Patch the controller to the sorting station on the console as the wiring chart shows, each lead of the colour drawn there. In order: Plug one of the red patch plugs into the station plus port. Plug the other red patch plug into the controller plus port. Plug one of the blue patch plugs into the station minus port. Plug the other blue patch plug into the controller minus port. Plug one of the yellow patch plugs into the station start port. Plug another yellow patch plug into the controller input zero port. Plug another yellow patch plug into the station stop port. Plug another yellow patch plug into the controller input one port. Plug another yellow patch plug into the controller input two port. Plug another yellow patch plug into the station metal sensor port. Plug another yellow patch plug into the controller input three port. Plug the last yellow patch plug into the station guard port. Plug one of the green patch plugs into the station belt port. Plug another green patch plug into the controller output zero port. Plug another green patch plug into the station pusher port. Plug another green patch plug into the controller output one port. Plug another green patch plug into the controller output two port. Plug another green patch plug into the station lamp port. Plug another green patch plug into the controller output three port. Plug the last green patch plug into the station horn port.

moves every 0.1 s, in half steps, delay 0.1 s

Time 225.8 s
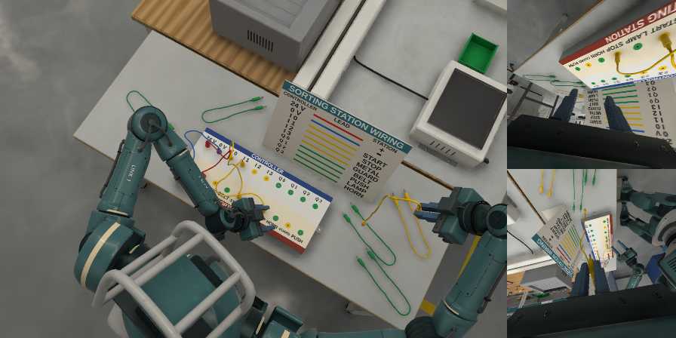C574 R595753299458587526447500415010e591749229 L514832309562577516474501597049e437760353

hold
hold
hold
R498500499
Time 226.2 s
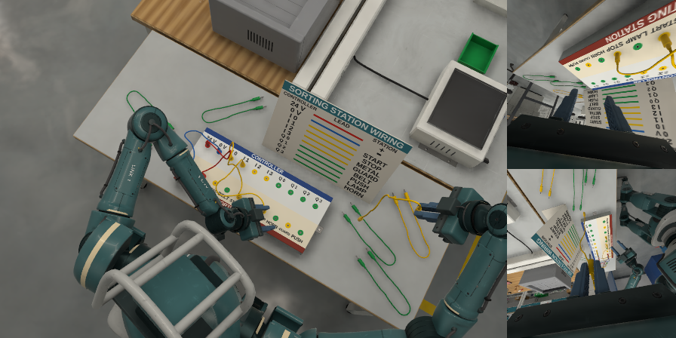C574 R595753299458587526447500415010e591749229 L514832309562577516474501597049e437760353

hold
hold
hold
hold
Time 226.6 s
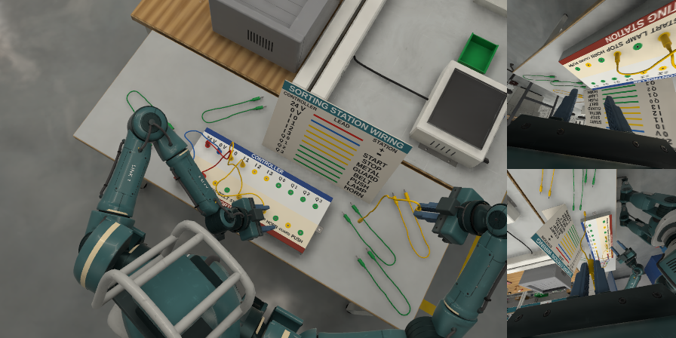C574 R595753299458587526447500415010e591749229 L514832309562577516474501597049e437760353

hold
hold
hold
hold
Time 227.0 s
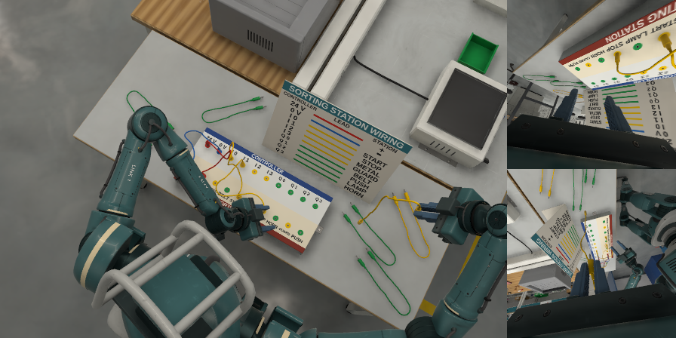C574 R595753299458587526447500415010e591749229 L514832309562577516474501597049e437760353

hold
hold
hold
hold
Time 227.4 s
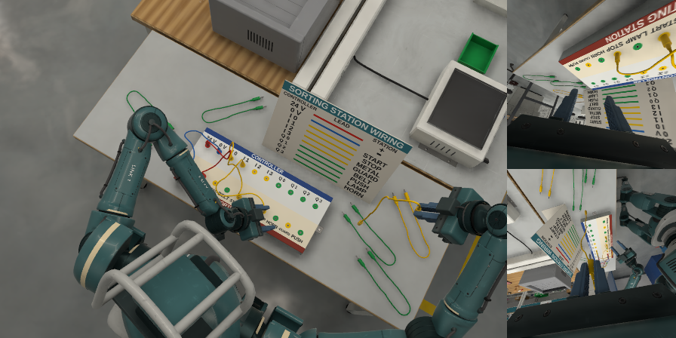C574 R595753299458587526447500415010e591749229 L514832309562577516474501597049e437760353

hold
hold
hold
hold
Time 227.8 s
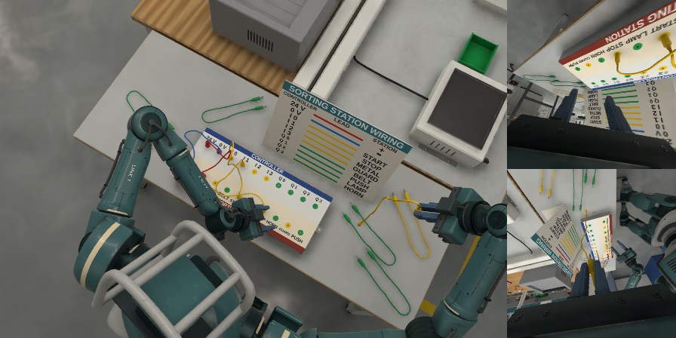C574 R595753299458587526447500415010e591749229 L514832309562577516474501597049e437760353

hold
hold
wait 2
R499498502
R497498501
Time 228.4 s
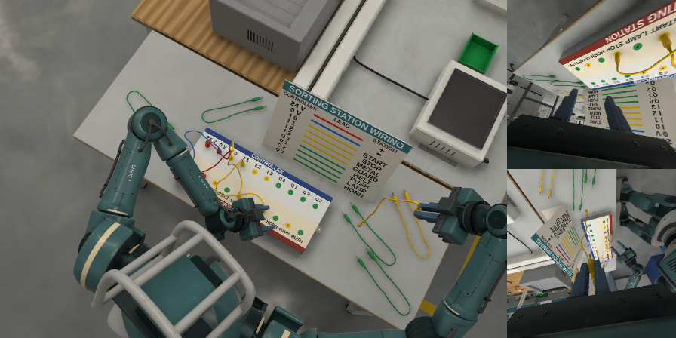C574 R595753299458587526447500415010e591749229 L514832309562577516474501597049e437760353

hold
R496500500
R493500502
R490500503
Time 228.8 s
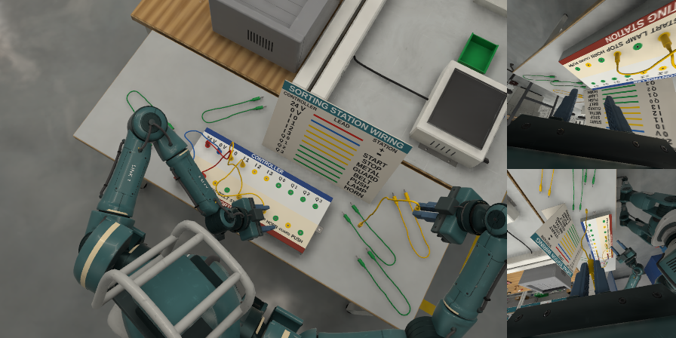C574 R594753299458587526447500415010e591749229 L514832309562577516474501597049e437760353

R488500504
R485500505499498502500
R481498506
R476500508502498501500
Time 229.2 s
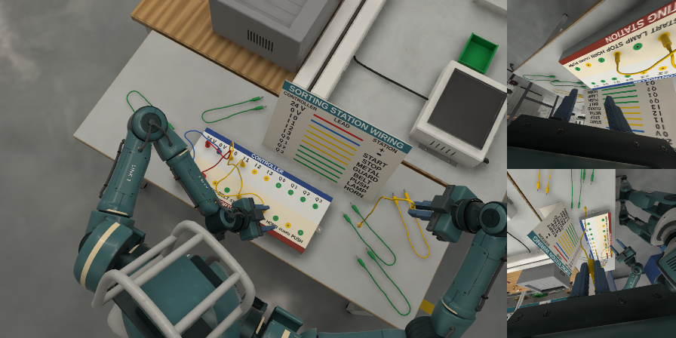C574 R591753300457587525448499415010e591749229 L514832309562577516474501597049e437760353

R471500508
R467500509501498503500
R462498511
R458500514501498503500
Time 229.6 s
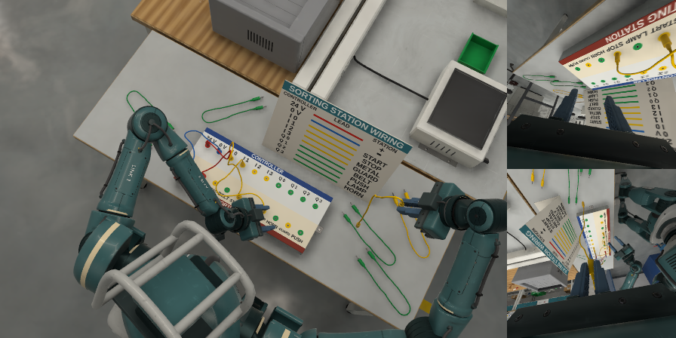C574 R585753302456586526449499414010e591750229 L514832309562577516474501597049e437760353

R456502515
R456502515501498503500
R455500513501496503500e499496504
R455500513
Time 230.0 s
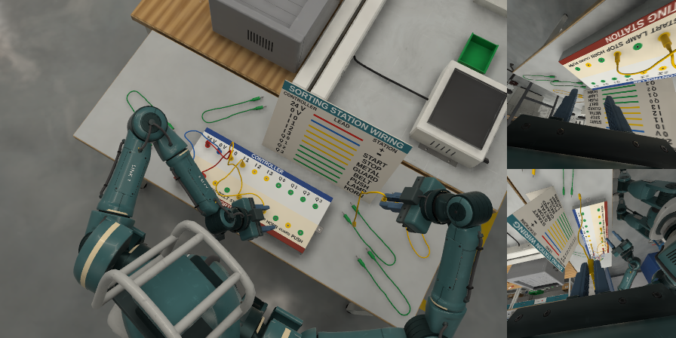C574 R574753305454585525451499413010e591750230 L514832309562577516474501597049e437760353

R456498513502498501500
R458500514
R461500513501498503500
R465498513
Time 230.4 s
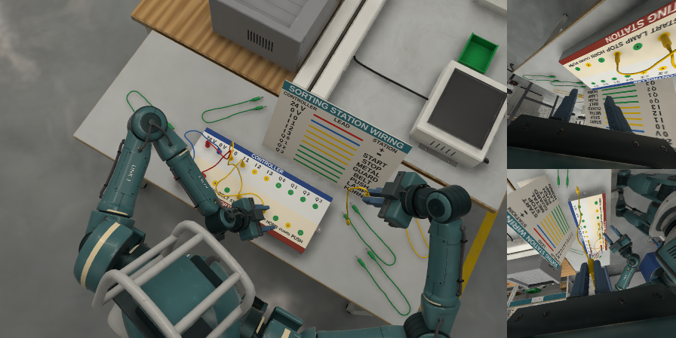C574 R564753308453585525452500412010e591750232 L514832309562577516474501597049e437760353

R469498509
R473498509500498500500
R478498507
R482500508501498503500
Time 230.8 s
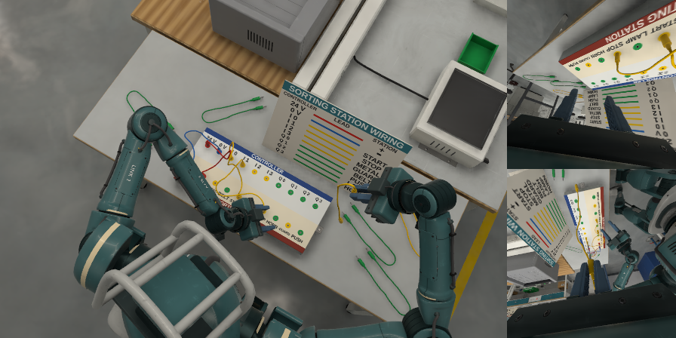C574 R558753310453585525453500412010e591750234 L514832309562577516474501597049e437760353

R485500507
R490500505
R493500502
R496502500
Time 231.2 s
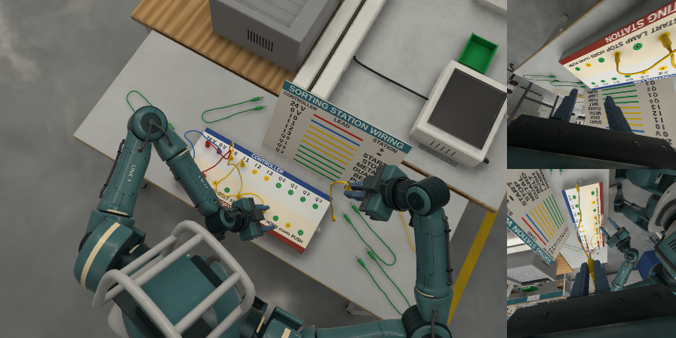C574 R556753311452584525453500412010e590750235 L514832309562577516474501597049e437760353

R497500501
R499500502
hold
hold
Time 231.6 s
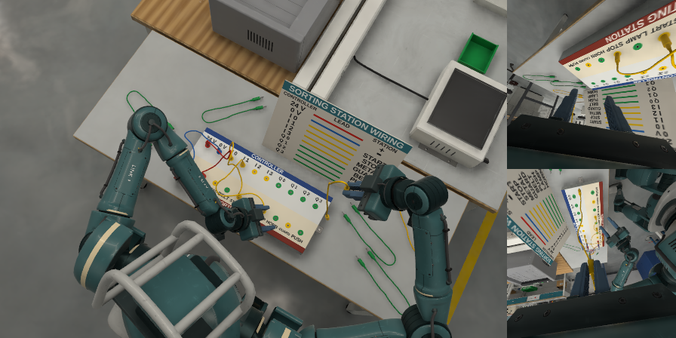C574 R555753311452584525453500412010e590750236 L514832309562577516474501597049e437760353

hold
hold
hold
hold
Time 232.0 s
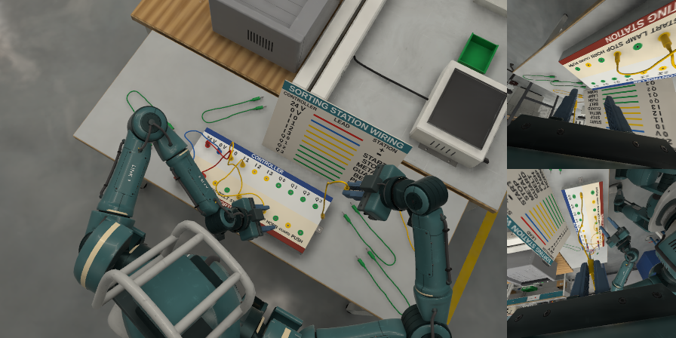C574 R555753311452584525453500412010e590750236 L514832309562577516474501597049e437760353

hold
hold
hold
hold
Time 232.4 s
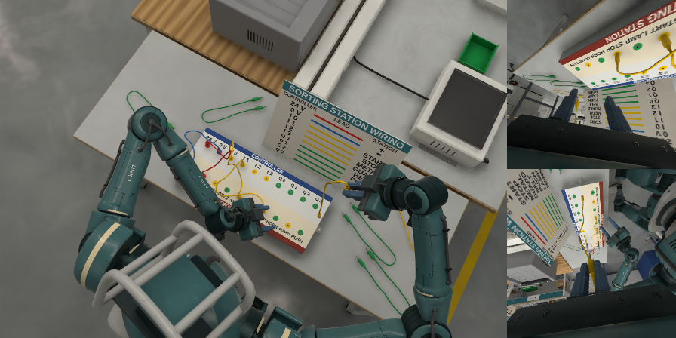C574 R555753311452584525453500412010e590750236 L514832309562577516474501597049e437760353

hold
hold
hold
hold
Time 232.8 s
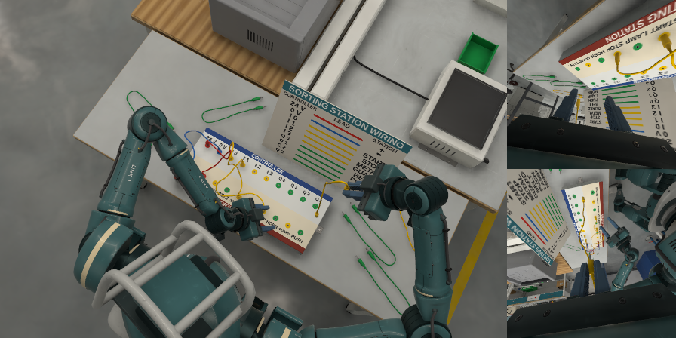C574 R555753311452584525453500412010e590750236 L514832309562577516474501597049e437760353

hold
hold
hold
hold
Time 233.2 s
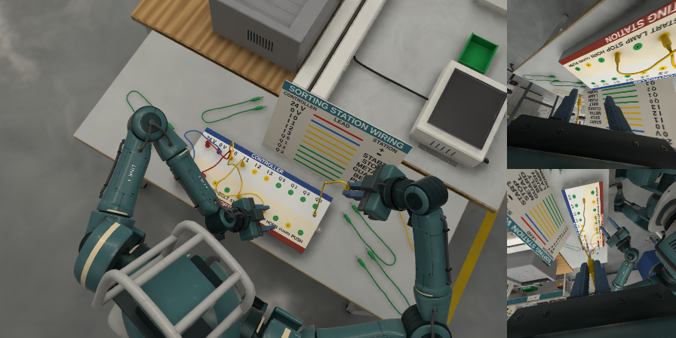C574 R555753311452584525453500412010e590750236 L514832309562577516474501597049e437760353

hold
hold
hold
hold
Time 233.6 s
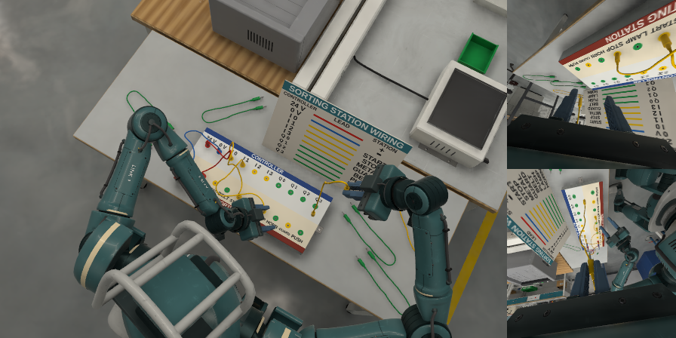C574 R555753311452584525453500412010e590750236 L514832309562577516474501597049e437760353

hold
hold
hold
hold
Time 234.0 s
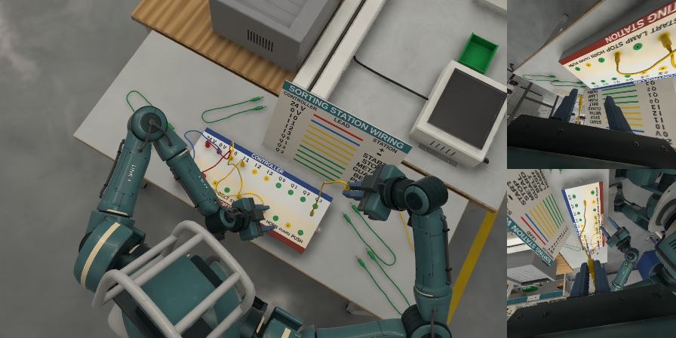C574 R555753311452584525453500412010e590750236 L514832309562577516474501597049e437760353

hold
hold
hold
hold
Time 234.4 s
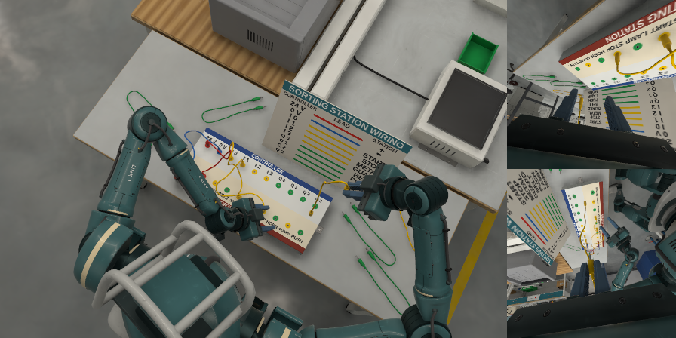C574 R555753311452584525453500412010e590750236 L514832309562577516474501597049e437760353

hold
hold
hold
hold
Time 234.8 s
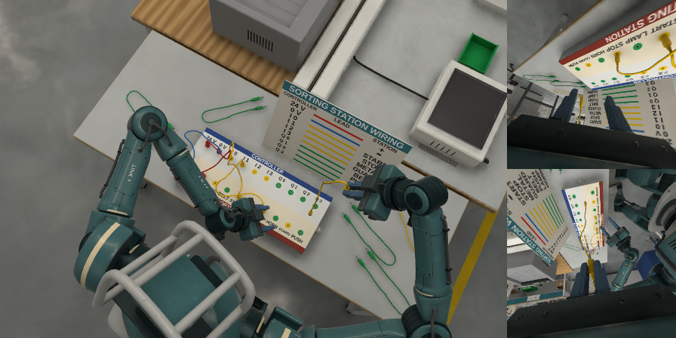C574 R555753311452584525453500412010e590750236 L514832309562577516474501597049e437760353

hold
hold
hold
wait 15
L508502501500500500483
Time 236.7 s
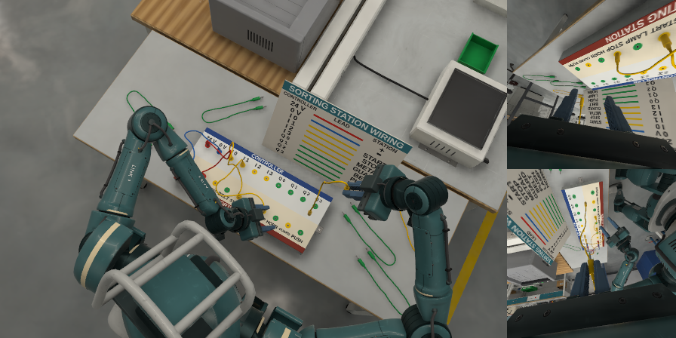C574 R555753311452584525453500412010e590750236 L514832309562577516474501597049e437760353

L516504502
L529506502501500498500
L541510505
L547512505e532506489
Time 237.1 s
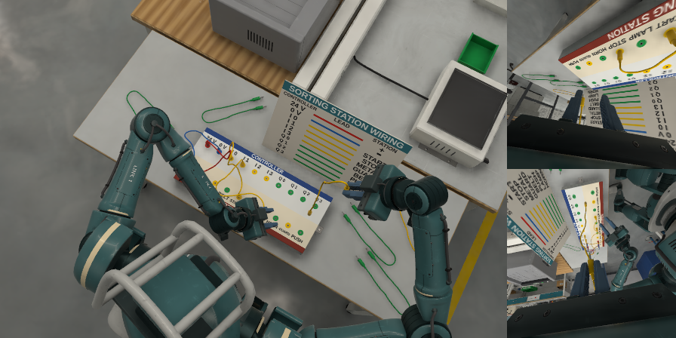C574 R555753311452584525453500412010e590750236 L518833310562576516474501597032e439761353

L549514506501500498500e532506489
L549514506e530512488
Re499494497 L549516506501500498500e530514488
L549514506e528512487
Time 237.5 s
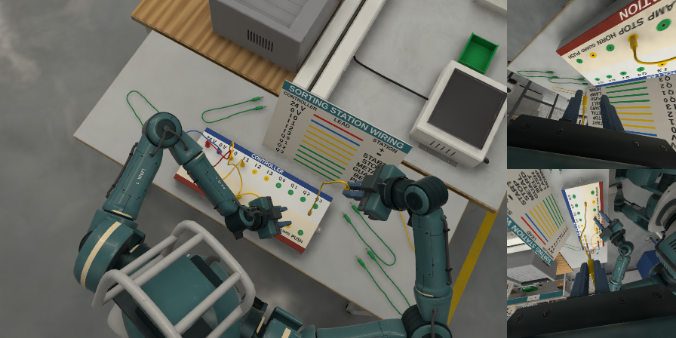C574 R555753311452584525453500412010e590750236 L528836311563576517474500597032e446763350

L549510506501500498500e528510487
L545508504e525508486
L540506507e521504489
L533504508501500498500e516502491
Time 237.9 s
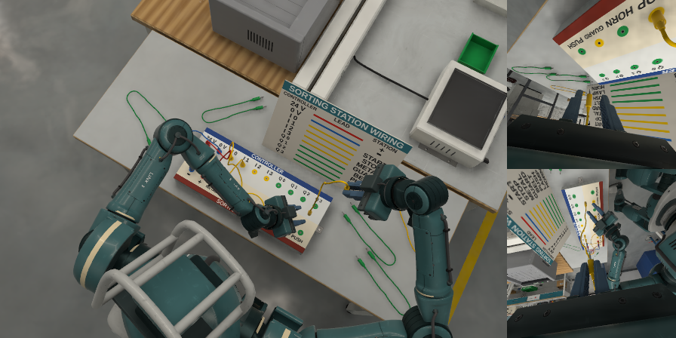C574 R555753311452584525453500412010e590749235 L539839312564575517474500597032e453765347

L529500509e514498492
L521500508
L513500505
L506500500
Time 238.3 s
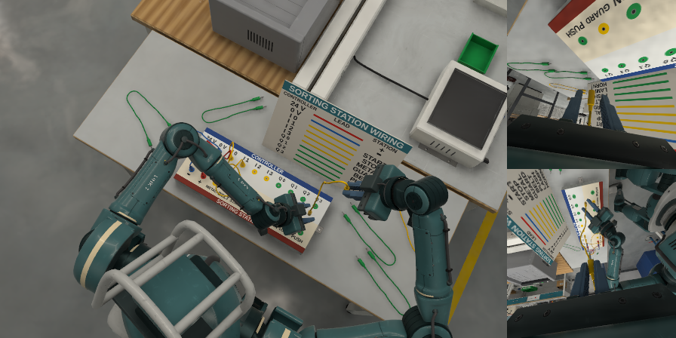C574 R555753311452584525453500412010e590749235 L546839314564575517474500597032e456765345

hold
hold
hold
L499500502498500499467
hold
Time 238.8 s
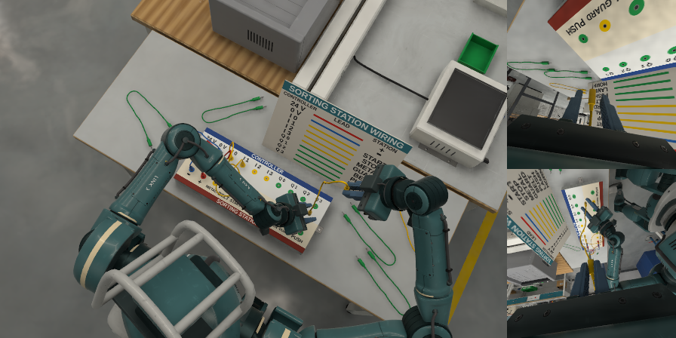C574 R555753311452584525453500412010e590749235 L546839314564575517474500597032e456766345

L500500500500500500500
hold
hold
hold
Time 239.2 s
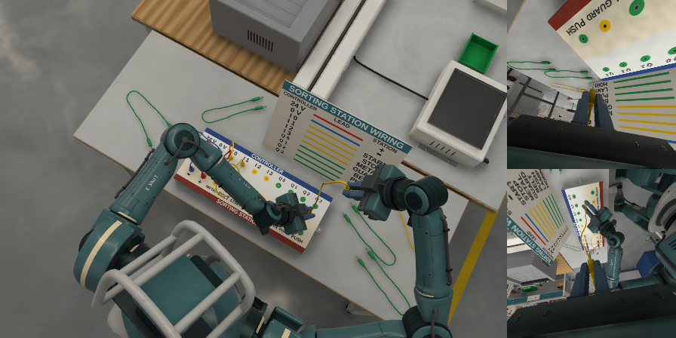C574 R555753311452584525453500412010e590749235 L546839314565575517474501597010e456766345

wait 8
B499502500
B496509500
B492517500
B488524500
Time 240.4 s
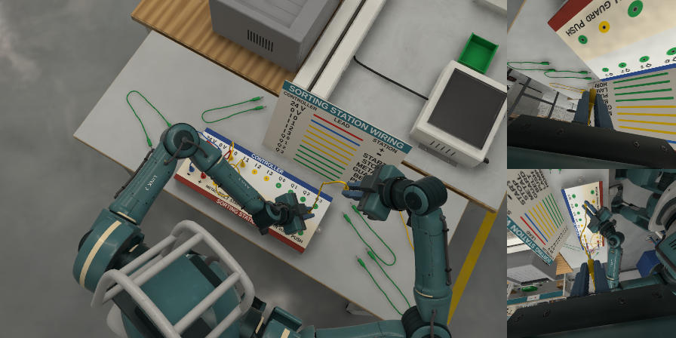C574 R554753311452584525453500412010e589749235 L545840315564575517474500597010e455766345

B485528501
B485529501
B487526500
B490520500
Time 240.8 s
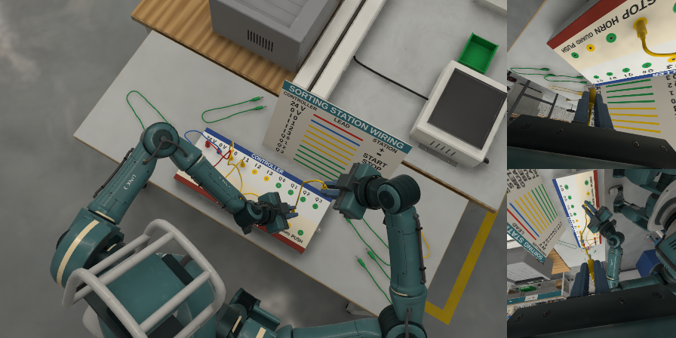C574 R539753312452584525453500411010e573749236 L530839315565574517474501597010e439766346

B494512500
hold
hold
hold
